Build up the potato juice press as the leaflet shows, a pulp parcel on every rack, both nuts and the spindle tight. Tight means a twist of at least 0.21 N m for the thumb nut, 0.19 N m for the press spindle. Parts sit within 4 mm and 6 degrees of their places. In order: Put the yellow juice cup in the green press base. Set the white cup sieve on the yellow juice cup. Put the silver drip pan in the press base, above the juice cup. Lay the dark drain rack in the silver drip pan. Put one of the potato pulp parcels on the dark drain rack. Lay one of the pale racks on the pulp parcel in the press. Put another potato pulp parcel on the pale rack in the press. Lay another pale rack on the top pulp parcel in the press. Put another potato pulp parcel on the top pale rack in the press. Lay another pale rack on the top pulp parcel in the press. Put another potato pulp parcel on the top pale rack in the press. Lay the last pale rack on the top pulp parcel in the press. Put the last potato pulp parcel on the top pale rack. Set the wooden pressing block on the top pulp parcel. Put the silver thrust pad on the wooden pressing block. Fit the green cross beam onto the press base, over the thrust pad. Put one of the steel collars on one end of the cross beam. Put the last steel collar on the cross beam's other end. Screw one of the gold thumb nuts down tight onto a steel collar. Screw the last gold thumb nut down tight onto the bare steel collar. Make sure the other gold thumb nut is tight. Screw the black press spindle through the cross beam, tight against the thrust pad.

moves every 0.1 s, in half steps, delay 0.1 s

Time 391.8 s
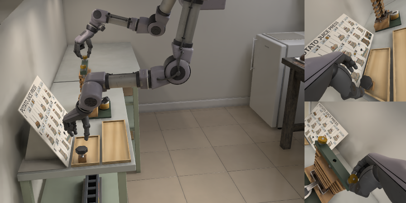C522 R408617710501600499407500463021t514527624i522564626m505562624r489540559l473538554e507576707 L427657557500600500580500440054t515488624i524419625m505419625r489460566l473462559e522591553

R499500498501610502500t504518495i499490497m500496498r500501498l500501498
R499500498501610502500t504516496i499491497m500497499r500501499l500501498
R499500498502610499500r500501499
R499500498502608499500r500501499l500501499
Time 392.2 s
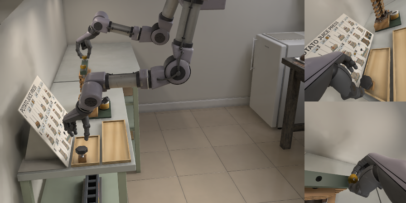C522 R408617710499600499408500539022t515526624i522564625m505563624r488542557l472539552e510585691 L428657557500600500580500440054t515488624i524419625m505419625r489460566l473462559e522591554

R499500498502612499500t503517495i499490497r500501499
R499500498502612499500t503518495i499489497m500495498
R497500500502610499500t503519495
R497498500500608497500t504520494i499488496m500494498
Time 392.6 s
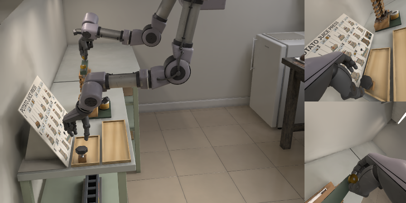C522 R408617710499600499464501593022t514527624i522564626m505563624r488543556l472540551e499583675 L427657557500600500580500440054t515488624i524419625m505419625r489460566l473462559e522591554

R499498498500610497500t502510497i499494498m500497499
R499498498500610497500t501500500i500501500m500500501
R499498498502584496500m500501500
R499498498502542496500t500499500i500501500
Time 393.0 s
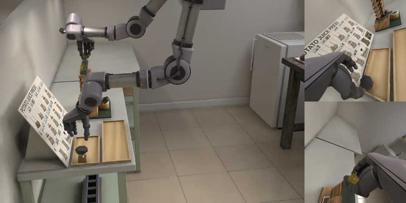C522 R408617710499600499539501592024t514526624i522565626m505564625r488543556l472540551e481572671 L427657557500600500580500440054t515488624i524419625m505419625r489460566l473462559e522591554

R502500499500490497500t500499500m500500499
R502502499499438498500i500501500m500500499
R502502499500404500500t500496500i500504500m500503500
R500502500500392500500m500504500
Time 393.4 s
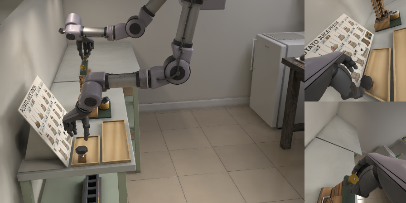C522 R408617710500600499521500598027t514525624i522567626m505566624r488543556l472540551e481572670 L427657557500600500580500440054t515488624i524419625m505419625r489460566l473462559e522591553

R500500500500392500500t500498500
R498500501500392500500i500502500r500499502l500499501
R501500502500392503500r500499505l500499504
R501500502498392501500m500501501r500497506l501498505
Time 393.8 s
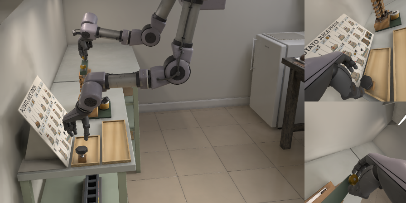C522 R408617710501600500446500584034t514522624i523571626m505570624r488542557l472540552e499583674 L427657556500600500580500440054t515488624i524419625m505419625r489460566l473462559e522591553

R500500500498390501500t501501500r500498506l500498505
R497500500498390501500r500499505l500499504
R498500501498392501500l500500503
R500500500498390501500r500500502l500500502
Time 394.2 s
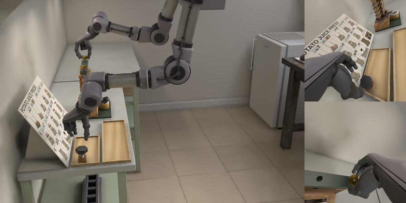C522 R408617710500600501402500521034t515523624i523571626m505571625r489540564l473538558e510585690 L427657557500600500580500440054t515488624i524419625m505419625r489460566l473462559e522591553

R501500502497390500500
R501500502496392498500
R498498501496390498500t500503500i500495500m500496500
R498498501497390500500t500505500i499494500m500495500
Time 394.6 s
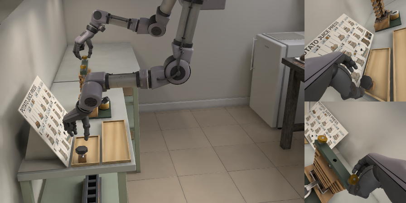C522 R408617710500600502416501446033t515523624i523571626m505570625r489540566l473537559e507577706 L427657557500600500580500440054t515488624i524419625m505419625r489460566l473462559e522591553

R500496500496414501500i499493500m500495500
R500496497494456499500t499500500i500498500m500498500
R500498500498512497500t500511497i500494498m500496498r500500499l500500499
R498500501499564498500t501523493i499489496m500491496r500500497l500500498
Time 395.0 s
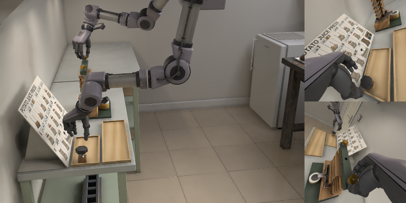C522 R408617710499600500450500413026t515524625i522565626m505565625r489540566l473537559e494569708 L427657557500600500580500440054t515488624i524419625m505419625r489460566l473462559e522591554

R500500500500596500500t503530489i499485494m500488494l500500497
R500498500500606500500m500489495r500500497
R497498500500610500500t504529489i499483494m500488495r500500497l500500498
R497498500500610500500i499484495l500500498
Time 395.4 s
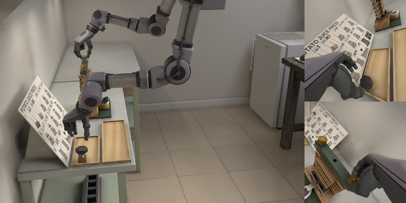C522 R408617710501600500407501463021t514528624i522564625m505563624r489540562l473538556e507577706 L427657557500600500580500440054t515488624i524419625m505419625r489460566l473462559e522591553

R498498501501612502500t505528490i499485495r500500497l500500498
R498498501501608502500t505525492i499486496m500489496l500501498
R498498501502608499500t505523493i499487496m500491497r500501497l500501498
R499498498502608499500t504521494i499488496m500492497l500501498
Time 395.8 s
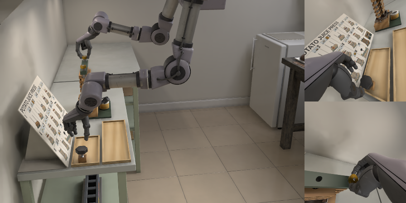C522 R408617710499600499408500540021t514528624i522564625m505563624r489540559l473538554e510585691 L427657556500600500580500440054t515488624i524419625m505419625r489460566l473462559e522591554

R499498498502608499500t503519494i499489496m500493497l500501498
R499500498502610499500t503517495i499490497r500501499
R499498498500612497500t503516495m500493497l500501499
R499498498500612497500r500502499l500501499
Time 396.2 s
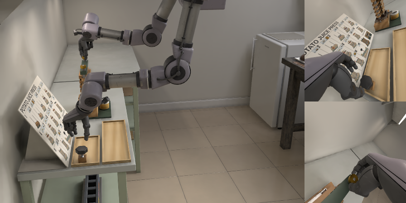C522 R408617710498600499463500593022t515527624i522565625m505563624r488541556l472539551e500584675 L427657557500600500580500440054t515488624i524419625m505419625r489460566l473462559e522591554

R499498498500610497500t502508498i500495499m500496499r500501500
R499498498500608497500t500501500i500500499m500499500r500499501l500499501
R499496498499584496500t500499500i500501500m500501500l500499501
R499496498499546496500r500499500
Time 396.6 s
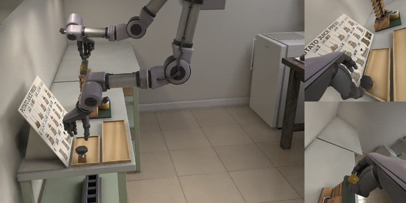C522 R408617710498600500539501592024t514526624i522566625m505565625r488542557l472539551e482573670 L427657557500600500580500440054t515488624i524419625m505419625r489460566l473462559e522591554

R502500499500490497500t500499500i500501500m500500499
R502502499499438498500t500499500m500500499
R500502497499404498500t500496500i500504500m500503500
R500502500502392499500m500504500
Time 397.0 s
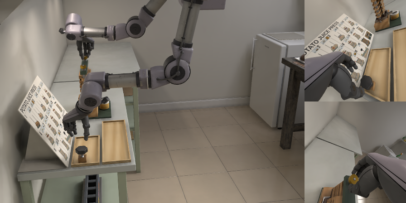C522 R408617710500600499521501598027t514525624i522567625m505567625r488541556l472539552e481572670 L427657556500600500580500440054t515488624i524419625m505419625r489460566l473462559e522591554

R500502500500390500500m500503500r500500501l500500501
R501502502500390500500t501500500r500499505l500499504
R500500500500392500500r500499505l500499505
R500500500498392501500m500501501r500499506l500499505
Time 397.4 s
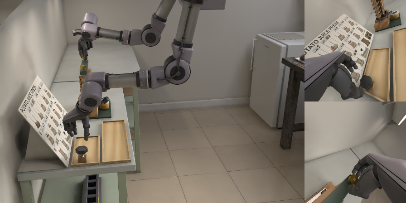C522 R408617710501600500445500584033t515522624i523570625m505570625r489540560l473538554e499583675 L427657557500600500580500440054t515488624i524419625m505419625r489460566l473462559e522591553

R500500500498392501500r500500505l500499504
R500500500498390501500
R500500500498390501500
R498500501497392500500r500500501
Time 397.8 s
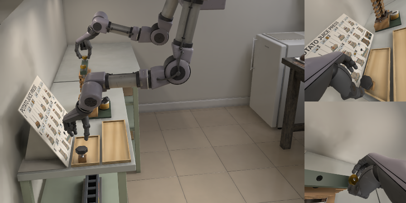C522 R408617710500600501402500521034t515522624i523571625m505571626r489540565l473537559e510585690 L427657557500600500580500440054t515488624i524419625m505419625r489460566l473462559e522591553

R501500502497392500500
R500500500497390500500
R500500500497390500500t500503500i500496500m500496500
R498498501496392498500t500504500i499494500m500494500
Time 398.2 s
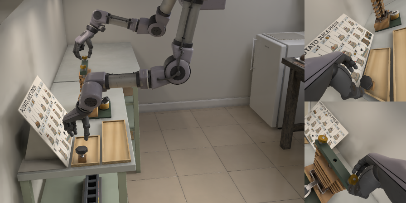C522 R408617710500600502416501445033t515523624i523570625m505571626r489540566l473537559e507577706 L427657557500600500580500440054t515488624i524419625m505419625r489460566l473462559e522591553

R500496500494416499500t500501500m500494500
R499496498494456499500i500499500m500499500
Rt500509498i500497499m500497498r500500499l500500499
R502500499t501521494i499491497m500492496r500500497l500500498
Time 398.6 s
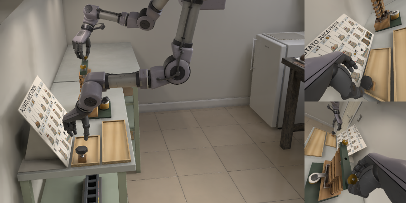C522 R408617710499600500452499413027t515524624i522565626m505565626r489540566l473537559e494569708 L427657557500600500580500440054t515488624i524419625m505419625r489460566l473462559e522591554

Rt503530489i499486495m500487494l500500497
Ri499486495m500490496r500500497
Rt504529490i499484495m500489496r500500497l500500498
R499498498500524500500r500500497l500500498
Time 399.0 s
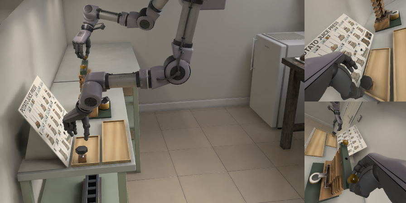C522 R408617710500600499451499413021t514528623i522564625m505562624r489540562l473537556e493569708 L427657557500600500580500440054t515488624i524419625m505419625r489460566l473462559e522591554

R499500498502566499500t504528490i499485495r500500497l500500498
R499500498500596500500t504525491i499487495m500492496r500501497l500501498
R499500498500606500500t504522493i499489496m500493497r500501497l500501498
R499500498500610500500t504519494i499491497m500494498l500501498
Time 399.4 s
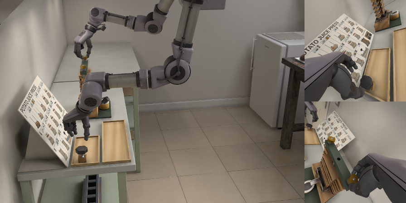C522 R408617710500600500416500446020t514528624i522564625m505562624r488541558l473538553e503574708 L427657557500600500580500440054t515488624i524419625m505419625r489460566l473462559e522591553

R499500498501612502500t504518495m500495498r500501498
R499500498501612502500t504517495l500501499
R499500498501610502500r500502499
R499500498500608500500l500501499
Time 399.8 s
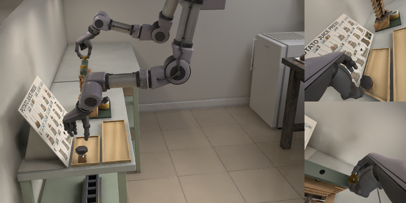C522 R408617710500600499402500522021t514527624i522564625m505562624r488542556l473539552e511583695 L427657557500600500580500440054t515488624i524419625m505419625r489460566l473462559e522591553

R499500498502608499500t504520494i499489497m500493497l500501499
R499498498502608499500t504521493
R499498498502608499500t504522493i499488496m500492497
R499498498502612499500
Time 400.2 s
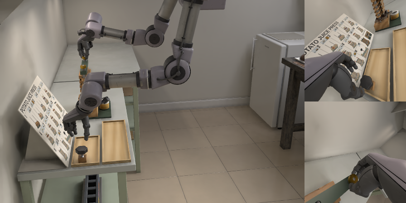C522 R409617710499600499446501584021t514528624i522565625m505562624r488543556l472540551e503585678 L427657557500600500580500440054t515488624i524419625m505419625r489460566l473462559e522591554

R499498498502610499500
R499498498500608497500t502511497i499494498m500496498
R497498500500608497500t501500500i500500501m500499500
R499496498500586497500t500499500i500501500m500501500
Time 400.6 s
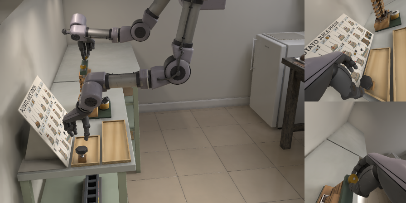C522 R409617710499600499521501598022t514528624i522565625m505563624r488543556l472540551e486576671 L427657557500600500580500440054t515488624i524419625m505419625r489460566l473462559e522591554

R499496498500546497500
R500500500500490497500t501500499i500501499m500500499
R500502500499436498500t501499500i500501500m500500499
R502502499500404500500t501496500i500504500m500503499
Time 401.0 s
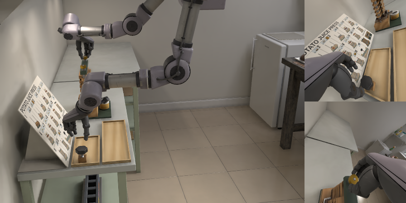C522 R408617710500600500538500592026t514526623i522567625m505565624r488543556l472540551e477569670 L427657557500600500580500440054t515488624i524419625m505419625r489460566l473462559e522591554

R500502500500392500500t500497500
R498500501500392500500m500502500
R498500501501392502500m500502501r500499502l500499502
R500500500501390502500m500502501r500499505l501498505
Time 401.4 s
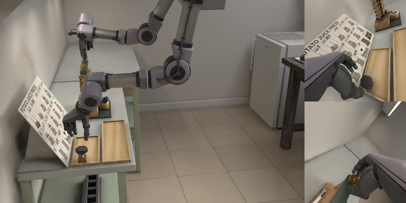C522 R408617710500600499463501593032t515523624i523570625m505568624r488543556l472540551e494581673 L427657556500600500580500440054t515488624i524419625m505419625r489460566l473462559e522591553

R502502499500392500500t500500501r500499505l501498505
R500500500498394501500r500499505l500499505
R500500500498390501500r500499505l500500504
R501500502497392500500r500499504l500500503
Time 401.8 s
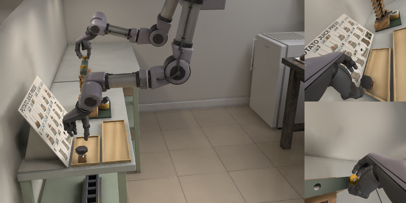C522 R408617710500600501408500539033t515523624i523570625m505570625r488541562l473538557e508585685 L427657557500600500580500440054t515488624i524419625m505419625r489460566l473462559e522591553

R498500501497392500500m500501501r500499503
R500500500497394500500
R500500500497392500500
R501500502496390498500t500504500i500497500m500496500
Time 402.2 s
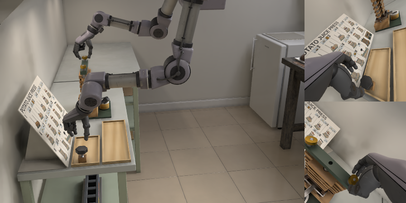C522 R408617710500600502407501464033t515523624i523570625m505571626r489540566l473538559e509580703 L427657557500600500580500440054t515488624i524419625m505419625r489460566l473462559e522591553

R500498503496390498500t500505500i500496500m500494500
R500496500496414501500t500505500i500496500m500494500
R500496497496456501500t501500500i500496500m500495500
R500500497498510497500t501504499i500499500m500498499
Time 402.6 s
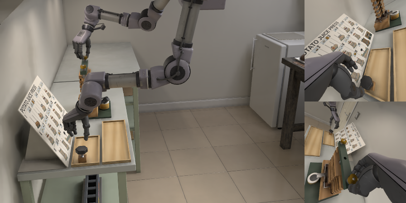C522 R408617710498600501450500413026t515525625i522566625m505565626r489540566l473538559e496570708 L427657557500600500580500440054t515488624i524419625m505419625r489460566l473462559e522591554

R500502500498564497500t501513497i500496499m500496498r500500498l500500499
R500502500499596498500t502521494i499493498m500493497r500500497l500500497
R502500499500608500500t503526492i499490497m500491496r500500497
R500500497498612501500t504526491i499488496m500489495r500500497l500500498
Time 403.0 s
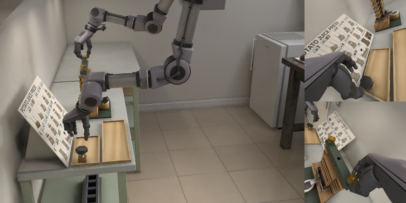C522 R408617710500600501417501445022t514527624i522565625m505563625r489540564l473538557e503574708 L427657557500600500580500440054t515488624i524419625m505419625r489460566l473462559e522591553

R499500496498612501500i499488496r500500497l500500498
R498500497498612501500r500500497l500500498
R498500497500612500500t505523493m500490496r500500497l500500498
R498498497500612500500t505522493i499490497m500491496r500501497l500501498
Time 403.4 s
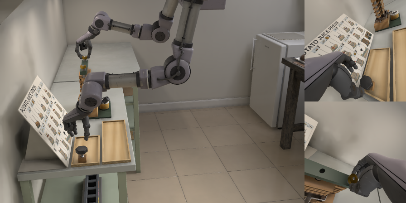C522 R408617710500600499402500520021t513528624i522565625m505562624r489540560l473538555e511583696 L428657557500600500580500440054t515488624i524419625m505419625r489460566l473462559e522591554

R498498497502612499500t505521493m500492496l500501498
R498498497502610499500t505520494i499491497m500492497r500501498l500501498
R496498495502612499500t504519494m500493497r500501498l500501498
R495498496503612500500r500501499
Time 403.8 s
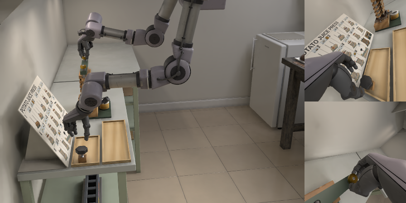C522 R409617710500600499445501584021t514528624i522565625m505562624r488541557l473539552e503585678 L428657557500600500580500440054t515488624i524419625m505419625r489460566l473462559e522591554

R496498498503612500500r500501499l500501499
R496498498502612499500t502509498i500496499m500496499
R494498499500610500500t501500500i500501500m500499500r500499500l500500501
R497496500502586499500m500501500r500499501l500499501
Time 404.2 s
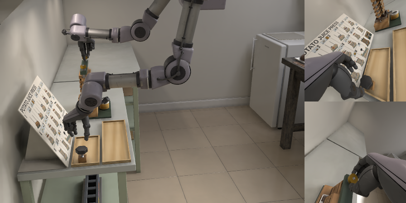C522 R409617710500600499520501598022t514527624i522566625m505563625r488543556l472540551e486576671 L428657556500600500580500440054t515488624i524419625m505419625r489460566l473462559e522591554

R497496500502548499500t501500500
R497498500499492498500t501500500i500501500m500500499
R498500501500438500500t500499500i500501500
R500502500500404500500t500496500i500504500m500502499
